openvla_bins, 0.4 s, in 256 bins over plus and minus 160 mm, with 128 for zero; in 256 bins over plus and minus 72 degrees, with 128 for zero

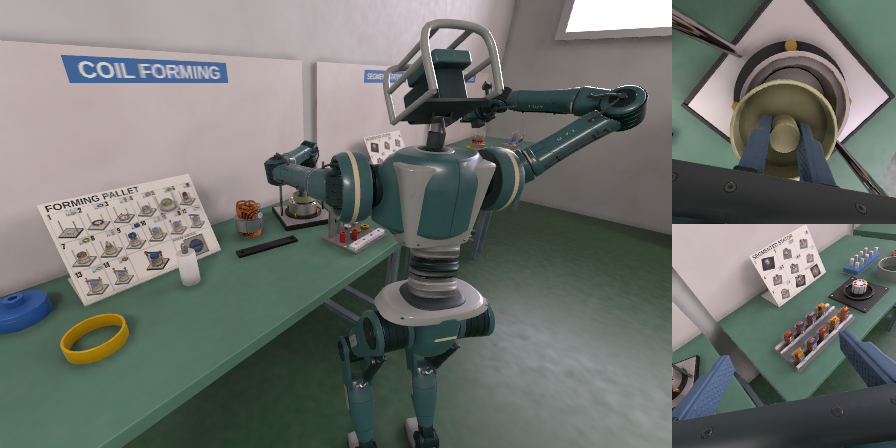R 474 -381 1167, -21 4 98, 97 -8 22, 110. L -143 -133 1373, -15 84 51, 57 -35 74, 26. Base. Camera 599, 2 -90 -43

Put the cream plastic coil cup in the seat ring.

128 128 128 128 128 128 255 122 136 146 128 128 128 3 128 128 128
